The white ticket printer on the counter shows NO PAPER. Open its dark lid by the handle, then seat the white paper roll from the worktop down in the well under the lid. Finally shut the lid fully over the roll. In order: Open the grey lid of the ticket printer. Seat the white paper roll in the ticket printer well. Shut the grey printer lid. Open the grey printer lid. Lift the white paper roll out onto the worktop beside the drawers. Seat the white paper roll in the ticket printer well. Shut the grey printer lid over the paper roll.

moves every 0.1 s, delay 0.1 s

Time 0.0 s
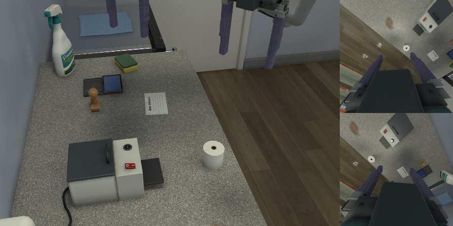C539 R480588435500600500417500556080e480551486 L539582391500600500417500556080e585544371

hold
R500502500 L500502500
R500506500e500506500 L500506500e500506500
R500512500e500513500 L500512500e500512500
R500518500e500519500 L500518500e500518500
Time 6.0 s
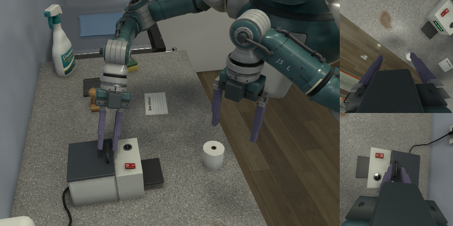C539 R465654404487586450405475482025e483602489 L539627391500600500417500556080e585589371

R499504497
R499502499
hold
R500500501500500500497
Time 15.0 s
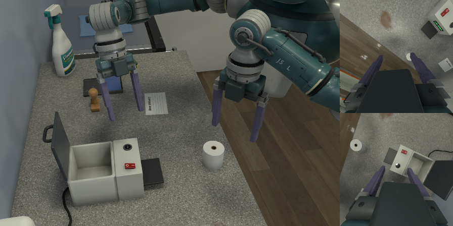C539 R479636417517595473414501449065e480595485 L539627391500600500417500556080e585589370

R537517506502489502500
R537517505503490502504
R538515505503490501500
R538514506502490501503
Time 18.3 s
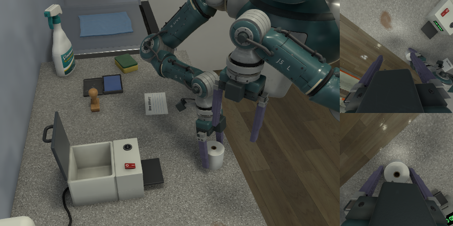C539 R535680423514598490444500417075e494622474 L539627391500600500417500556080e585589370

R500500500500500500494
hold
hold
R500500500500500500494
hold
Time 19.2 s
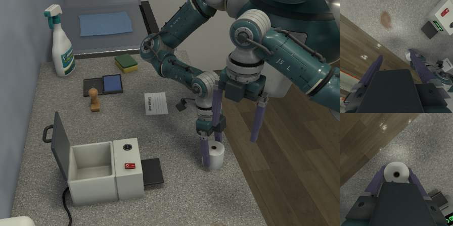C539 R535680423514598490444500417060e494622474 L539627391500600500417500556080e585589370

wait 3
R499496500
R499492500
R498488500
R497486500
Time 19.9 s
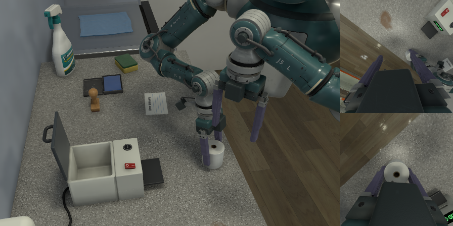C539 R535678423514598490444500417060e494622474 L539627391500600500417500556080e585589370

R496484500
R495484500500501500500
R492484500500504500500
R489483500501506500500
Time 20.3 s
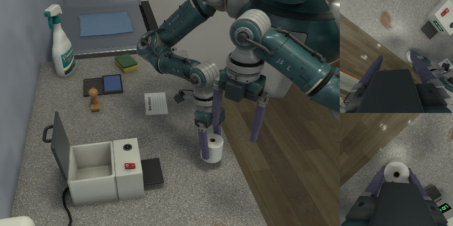C539 R533672423514598490443499418060e492620474 L539627391500600500417500556080e585589370

R486482499500509500500
R484481498500512500500
R481481498500515500500
R479482497500517500500
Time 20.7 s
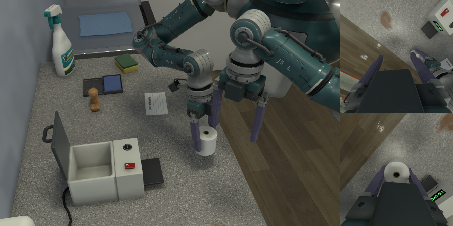C539 R528665422513598488433500426060e489616475 L539627391500600500417500556080e585589370

R479484497500517500500
R480487497500516500500
R480488496500515500500
R480489496500515500500
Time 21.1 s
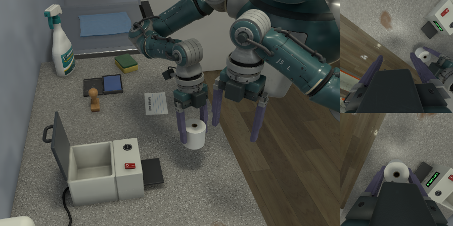C539 R519658421510598485417500444060e486612477 L539627391500600500417500556080e585589370

R480489496500515500500
R481490496501514500500
R482490496500514500500
R482490495500515500500
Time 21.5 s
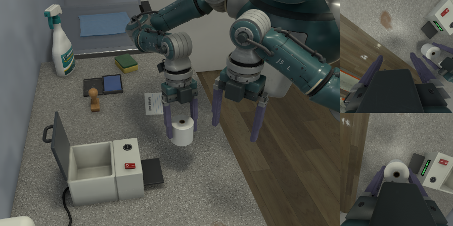C539 R511653420507598484407500462060e484609478 L539627391500600500417500556080e585589370

R481491495500515501500
R481492495500514501500
R482493496500514500500
R481494495500515500500
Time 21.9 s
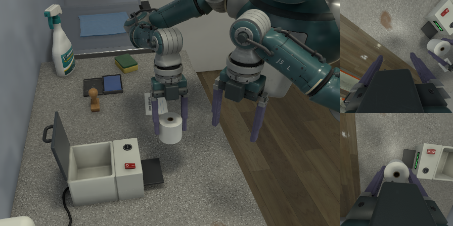C539 R503650418503598483402500483060e483607478 L539627391500600500417500556080e585589370

R481497494500515500500
R481498494500515501500
R481498494500515501500
R481499494500514500500
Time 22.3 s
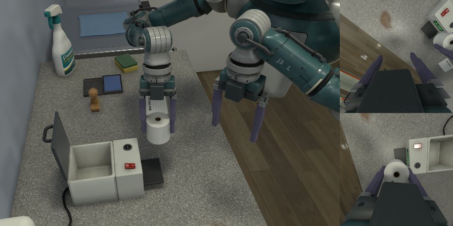C539 R495648415499599483400500505060e483606477 L539627391500600500417500556080e585589370

R481499495500515500500
R480499495500515500500
R480499493499515501500
R480499492499515501500
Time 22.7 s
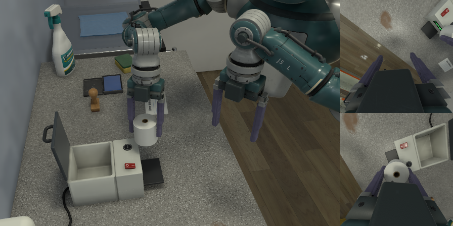C539 R487648413496599484403500526060e483606475 L539627391500600500417500556080e585589370

R480499492500515500500
R480499492500515500500
R480499492500516501500
R480499493500515501500
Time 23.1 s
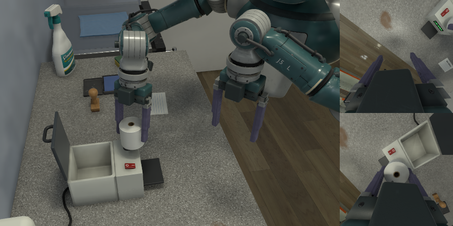C539 R479648410492599485411500546060e483605472 L539627391500600500417500556080e585589370

R480499493500514500500
R479500493500513500500
R480499493499512501500
R481499494499511501500
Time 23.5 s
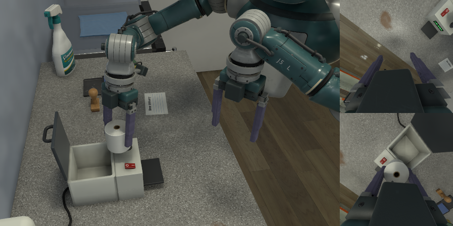C539 R470648407489599487423500564060e483605467 L539627391500600500417500556080e585589370

R481500494500510501500
R482501494500509500500
R483504494500507500500
R485507495500506500500
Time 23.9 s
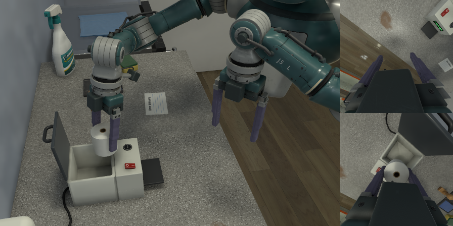C539 R463648404487599489433500575060e483604463 L539627391500600500417500556080e585589370

R485509496500505501500
R486509496500505501500
R488507497500504501500
R491505497
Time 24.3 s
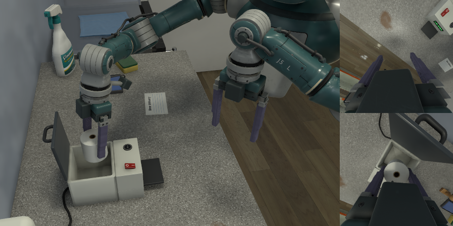C539 R456652403486599490440499580060e484603459 L539627391500600500417500556080e585589370

R495503499500501500500
hold
hold
R500503500
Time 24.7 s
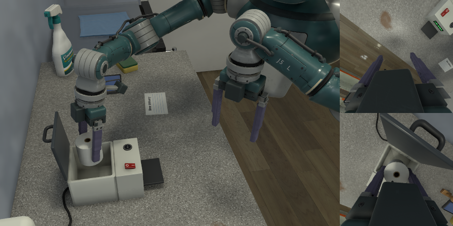C539 R454653402486599491441499581060e485603458 L539627391500600500417500556080e585589370

R499507500
R499511500
R500514500499500500500
R500517500
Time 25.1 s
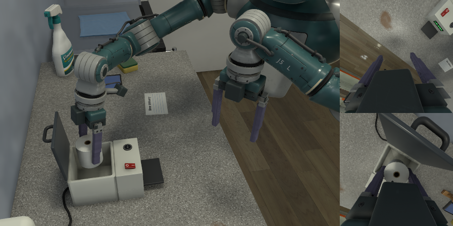C539 R454656402486599491441499581060e485604458 L539627391500600500417500556080e585589370

R499519500
R500521500
R500520500
R500519500
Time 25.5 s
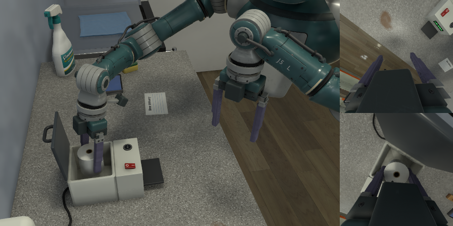C539 R454664402486599490441500581060e486607458 L539627391500600500417500556080e585589370

R500518499
R500517499
R500515499
R500512500499501501500
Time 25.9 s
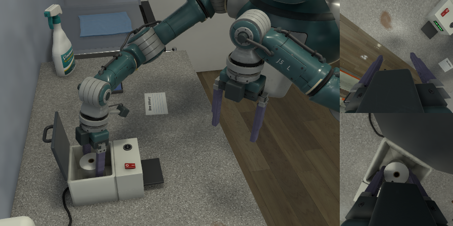C539 R454672402486599490441500581060e488609457 L539627391500600500417500556080e585589370

R500510501
R500508501
R500506500
R500505500
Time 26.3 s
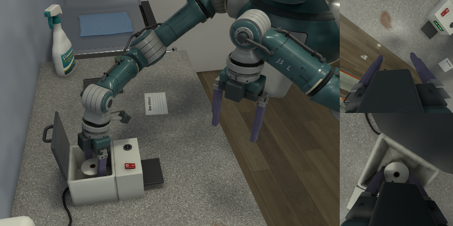C539 R454677402485598489442500581060e489611457 L539627391500600500417500556080e585589370

R500504500
hold
hold
R501502499
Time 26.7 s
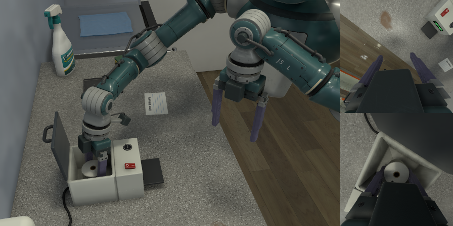C539 R454678402485598489442500582060e490611456 L539627391500600500417500556080e585589370

R500503499
hold
R501503499500500500514
R501503499500500500512
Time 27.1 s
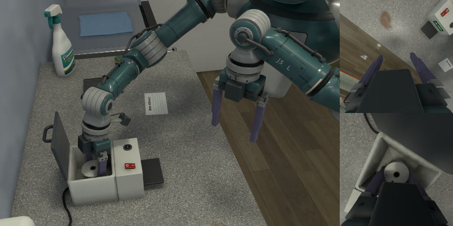C539 R454678402485598490442500582060e490611456 L539627391500600500417500556080e585589370

hold
hold
hold
hold
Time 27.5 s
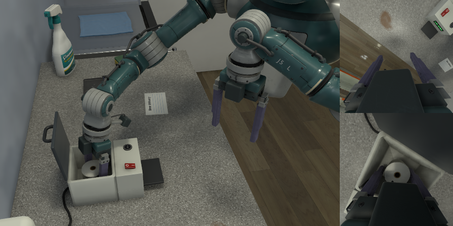C539 R454679401485598490442500582072e490611455 L539627391500600500417500556080e585589370

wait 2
R499496500
R499491500
R500486500
R500484500
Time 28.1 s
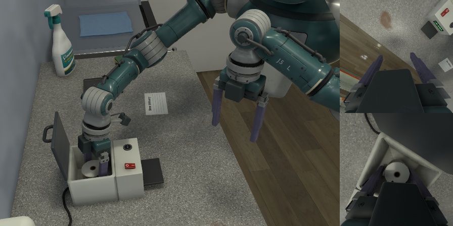C539 R454677402485598490442500582072e490611456 L539627391500600500417500556080e585589370

R500481500
R500478500500500500497
R500474500
R499471500
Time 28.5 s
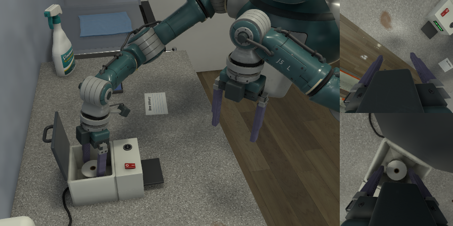C539 R454669401485598489442500581072e488609458 L539627391500600500417500556080e585589370

R499470501
R499470501500498500494e492487503
R499471501499495500500
R499471501498492501494
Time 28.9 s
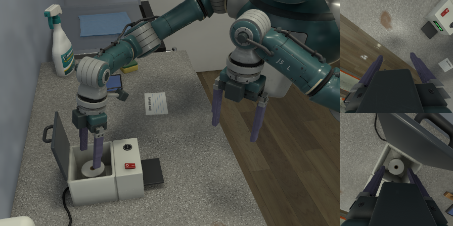C539 R454657402485598489441500581063e485605459 L539627391500600500417500556080e585589370

R500473501497488502500
R499474502496485504494
R499476502495483504500
R499478502495482504494
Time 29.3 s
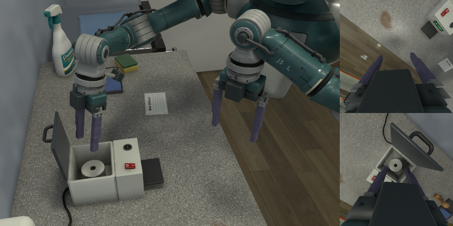C539 R453645402484597482429501570051e482601463 L539627391500600500417500556080e585589370

R498481502496483503500
R498483502496483503494
R497484501496484503500
R496485501497485503494
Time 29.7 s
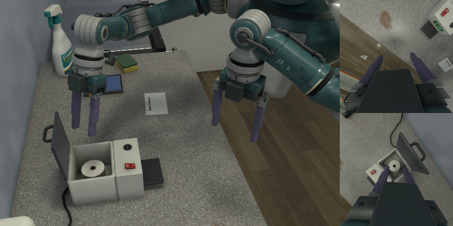C539 R453636403484595472413501550039e480598469 L539627391500600500417500556080e585589370

R494485501497486502500
R491486501496486501494
R489488501496486501500
R488489501497486502494
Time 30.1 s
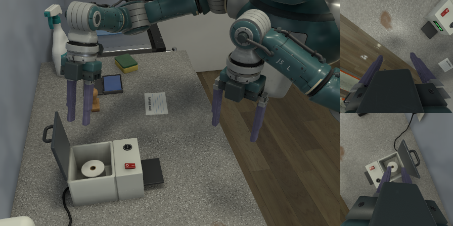C539 R450630404488593464405500531027e479596472 L539627391500600500417500556080e585589370

R488491501497486503500
R487493501497486504493
R485495502497486505500
R485497501497486506500
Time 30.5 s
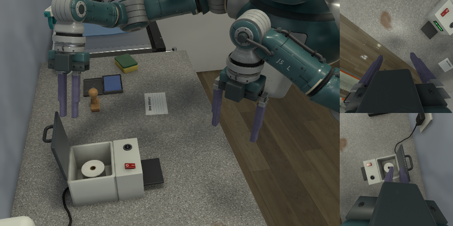C539 R445626404493591458401497511014e479593471 L539627391500600500417500556080e585589370

R485499500498486506500
R484500500498487507500
R484500499498488506500
R486501499498491505500
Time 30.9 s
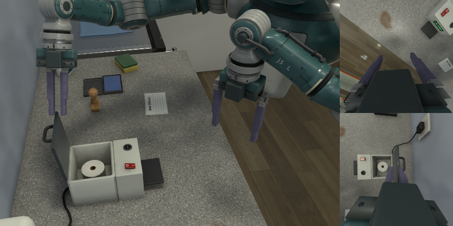C539 R438625404495588453401489491014e478592470 L539627391500600500417500556080e585589370

R488501497498494503500
R489501497499497502500
R491503496
R493505496
